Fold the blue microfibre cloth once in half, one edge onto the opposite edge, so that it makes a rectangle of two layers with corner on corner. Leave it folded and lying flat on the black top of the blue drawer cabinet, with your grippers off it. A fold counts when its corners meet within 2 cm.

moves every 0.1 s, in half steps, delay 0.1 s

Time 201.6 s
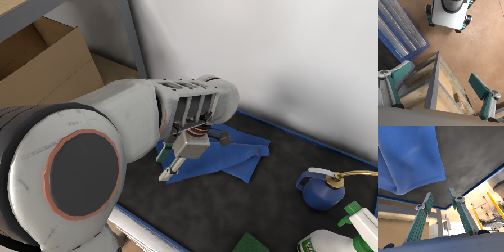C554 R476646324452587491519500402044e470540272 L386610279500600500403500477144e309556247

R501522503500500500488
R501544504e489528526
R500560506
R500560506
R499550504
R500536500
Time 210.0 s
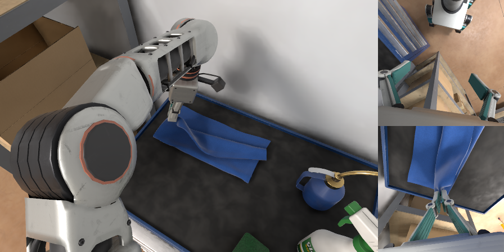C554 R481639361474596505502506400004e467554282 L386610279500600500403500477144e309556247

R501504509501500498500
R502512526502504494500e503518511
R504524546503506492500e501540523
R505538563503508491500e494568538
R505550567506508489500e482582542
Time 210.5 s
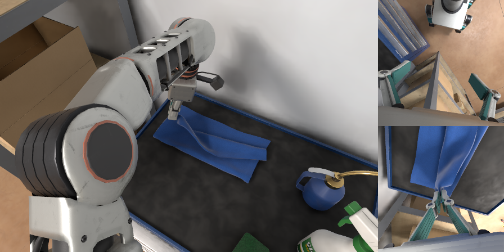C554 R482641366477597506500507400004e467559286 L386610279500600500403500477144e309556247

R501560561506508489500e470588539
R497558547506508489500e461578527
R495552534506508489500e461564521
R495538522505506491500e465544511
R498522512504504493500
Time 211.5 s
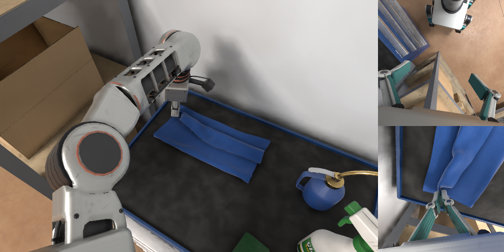C554 R482654377487598512494511401004e459576292 L386610279500600500403500477144e309556248

hold
R500498500500500500540
hold
hold
hold
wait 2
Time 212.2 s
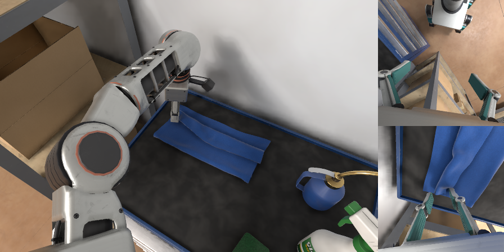C554 R482654377487598512494511401044e459576292 L386610279500600500403500477144e309556248

hold
R502502501e493512502
Re484526505
R500502500e475534504
Re477538507
Re479540508
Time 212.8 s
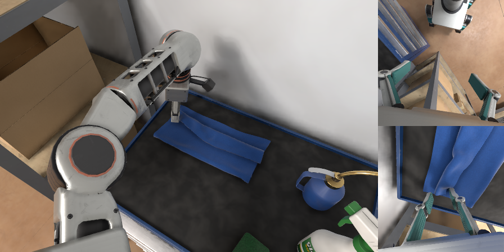C554 R482654377487598512494511401044e456581293 L386610279500600500403500477144e309556247

Re482544504
Re482544504
Re485548506
Re488544504
R503500505e500546506
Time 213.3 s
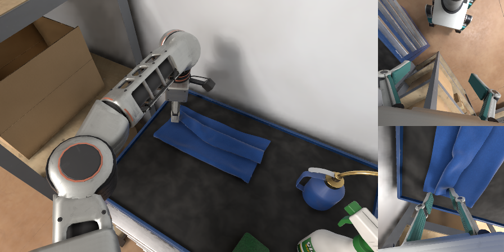C554 R482654377487598512494511401044e453590294 L386610279500600500403500477144e309556248

R513502519503500499500
R522502535508500496500
R528502543510500495500
R528494543510500495500
R526482536510500495500
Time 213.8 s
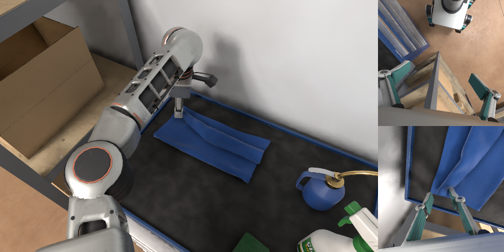C554 R486654384490598515495515401044e459595296 L386610279500600500403500477144e309556247

R525466525510500495500
R522444511
R523430489505502497500
R539436458503502497500
R557454428502502494500
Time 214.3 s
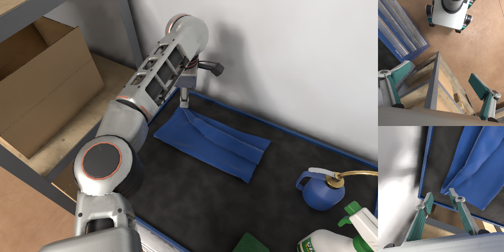C554 R491643384492598520495520402044e460590295 L386610279500600500403500477144e309556247

R570474403498502493500
R575490388496502492500
R576498380e446496484
R577504376496502494500e457514490
R575508375496502494500e468532496
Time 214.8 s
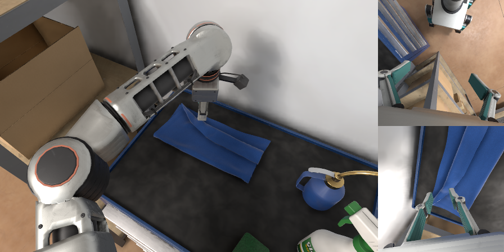C554 R506640363497598521494521402044e447587292 L386610279500600500403500477144e309556248

R576512380496502492500e481530500
R575514382496502492500e491520501
R576518386496502494500e496504499
R570520397496502494500
R563520411496502494500
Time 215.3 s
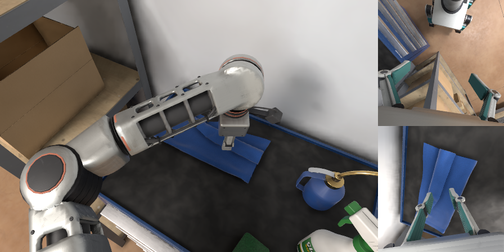C554 R522642339501598520494520402044e444590292 L386610279500600500403500477144e309556247

R552522433494502494500
R540520454496502494500
R525512477497502495500
R512506489
hold
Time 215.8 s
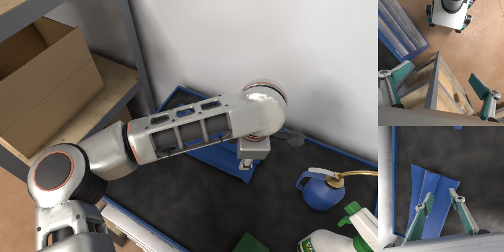C554 R529646330505598518493519402044e446591293 L386610279500600500403500477144e309556248

hold
hold
R501512496493510502460
R503524492488520504460
R505540491483526507460
R508548496480530508476
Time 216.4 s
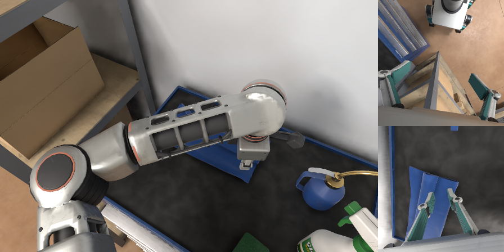C554 R530648329505599514486514402011e448594293 L386610279500600500403500477144e309556248

R509548505480530508500
R512540515483528507500
R520526530488520504500
R526514542
R532504551
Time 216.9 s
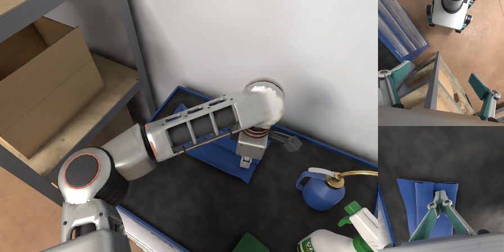C554 R532656332501600501468501405000e457600296 L386610279500600500403500477144e309556248

R533500553
R535500554
R534500556
R534500556
R534500556
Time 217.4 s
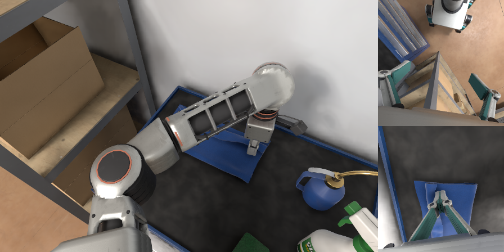C554 R539656343501600500467500406000e470601297 L386610279500600500403500477144e309556248

R534500556
R533494553
R523472537
R509444518
R487412496
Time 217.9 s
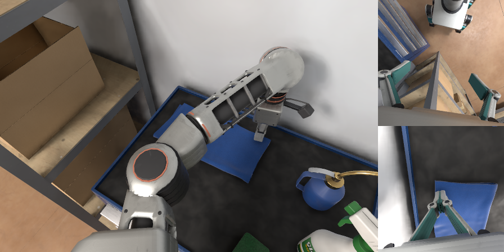C554 R545654353501600500467500406000e483599297 L386610279500600500403500477144e309556248

R467392479
R446392459
R436400445
R433420442
R440438446
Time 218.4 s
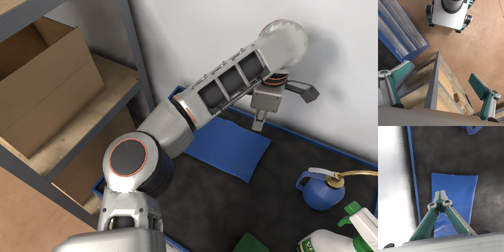C554 R537634346501600502467502406000e468586296 L386610279500600500403500477144e309556248

R459464463
R479482480
hold
R499500497
hold
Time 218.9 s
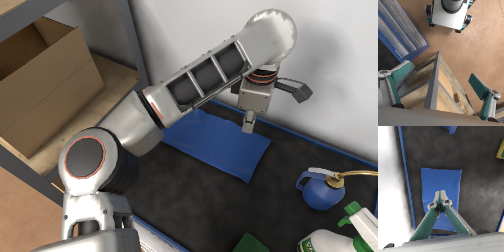C554 R531628341501600501467502406000e462583294 L386610279500600500403500477144e309556248

hold
R503516516504504506500
R508534534507510511500
R511558554510512514500
R511576569511514516500
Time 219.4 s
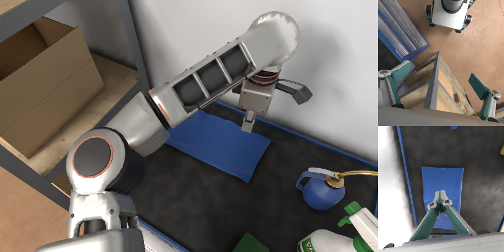C554 R532632345497600504463502407000e466585295 L386610279500600500403500477144e309556248

R505588575513514517500
R496592575513514517500
R484588566514514515500e529558508
R472578558516514516500
R458562549516514516500
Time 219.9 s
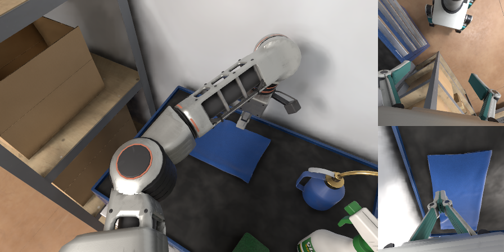C554 R530650359486598512454505411000e475598297 L386610279500600500403500477144e309556247

R449544544514514515500
R441526539511510512500
R437514538
R433504537
R435502537
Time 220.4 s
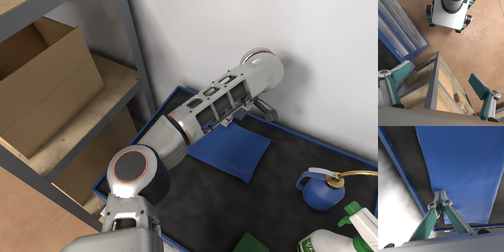C554 R519656368480596520448507415000e470603297 L386610279500600500403500477144e309556247

R433500537
R435500537
R432500539
R432500539
R435500537
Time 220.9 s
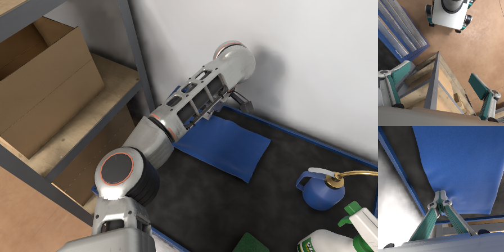C554 R505656375480596520448507415000e466604297 L386610279500600500403500477144e309556247

R435500537
R435500537
R433500537
R433500537
R435498537
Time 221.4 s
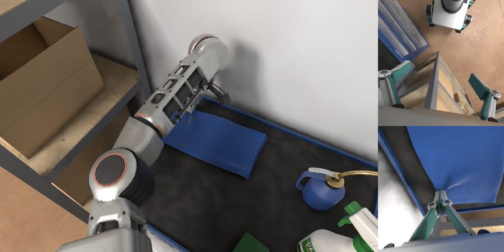C554 R491656383480596520448507415000e464604297 L386610279500600500403500477144e309556247

R450484530
R465466522
R484444510
R497432501
R503446499
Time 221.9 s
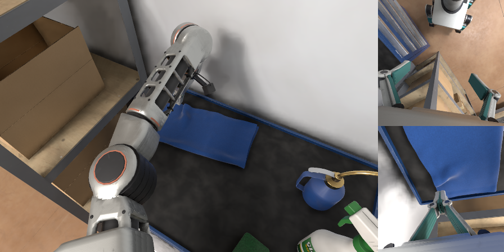C554 R484648387480596520448507415000e465599297 L386610279500600500403500477144e309556247

R503468499500500500500
hold
hold
hold
hold
R504500499497522501540
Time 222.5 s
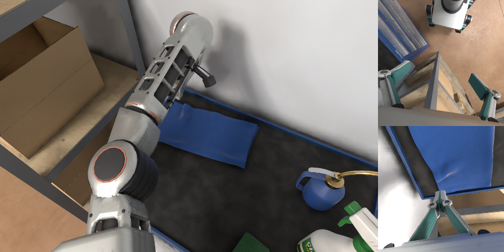C554 R484644387480596520448507415000e466597297 L386610279500600500403500477144e309556247

R507502498497546501540
R512504496495568503540
R512506496493580502540
R516508495492586504526
R516510495492588504500
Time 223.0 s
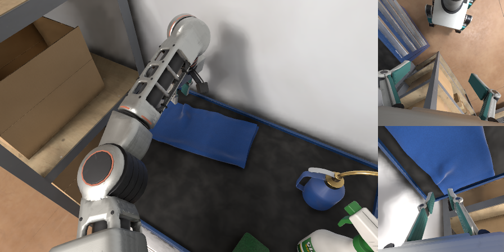C554 R486645386487596524420504440046e459600296 L386610279500600500403500477144e309556247

R516510495492588504500
R515512494492588504500
R515514494492590504500
R514514496492588504500
R509514497493584502500
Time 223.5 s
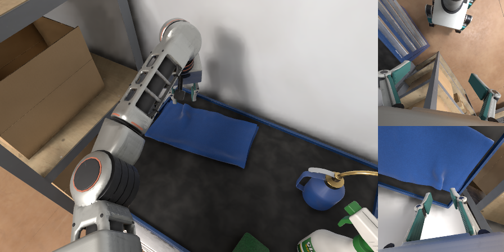C554 R490647385499597523400499500049e456604296 L386610279500600500403500477144e309556247

R509510497493574502500
R505506497496550501500
hold
hold
hold
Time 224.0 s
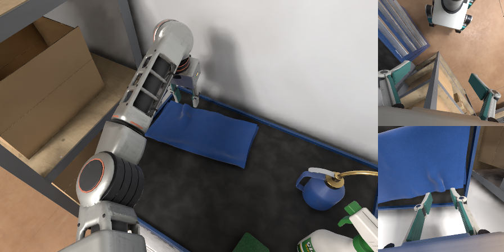C554 R491649385507598518408499539050e458605296 L386610279500600500403500477144e309556247

hold
hold
R499520497501500503500
R499538497
R499548497
R500542500
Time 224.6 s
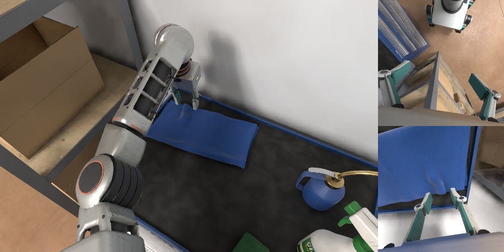C554 R491654384506598518408498539049e457608296 L386610279500600500403500477144e309556247

R500530500
R499520497
R498512499
hold
hold
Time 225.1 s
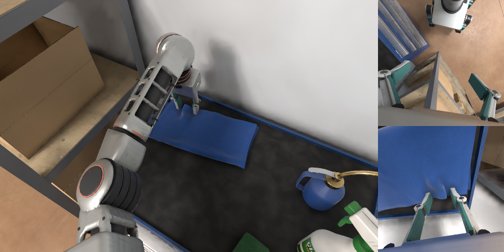C554 R491657384506598519408498539050e456610296 L386610279500600500403500477144e309556247

R500506500
R504506499499500502500
R509508497501500504500
R515508492
R520506492
R520506492
R517506493
